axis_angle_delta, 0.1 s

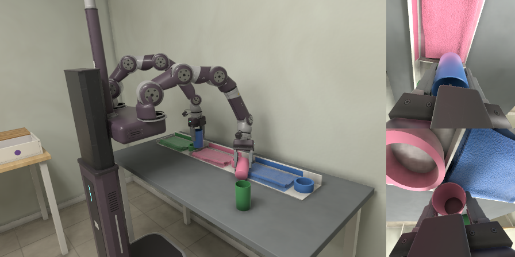R 390 -420 47, -40 -25 -88, 53 -85 0, 58. L 419 -68 108, 0 0 -100, -100 1 0, 57. Base. Camera -525 -1181 593, 61 74 -28, 76 -65 -7

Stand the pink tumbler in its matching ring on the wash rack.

right position: 0.0 0.0 0.2; rotation: -0.60 -0.80 0.02 0.2; gripper: 4.8
left position: 0.0 0.0 0.0; rotation: -0.27 -0.93 -0.24 0.1; gripper: 4.8
base: 0.0 0.0 0.0
